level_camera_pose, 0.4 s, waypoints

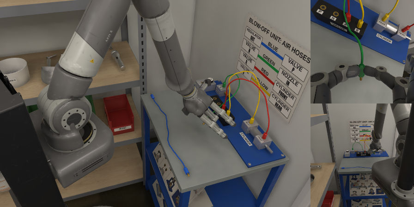R 227 762 814, 51 85 14, 58 -22 -79, 6, tips 0 -17 158, 30 107 170, 0 12 160, -30 113 167. Base. Camera 870, 1 64 77, 100 -1 0
R557690454551585514558478421006t500500500i500500500m500500500r500500500 B500500500

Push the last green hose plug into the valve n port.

R560686465576563515530487405000t500513492i500497502m500479486r500497502
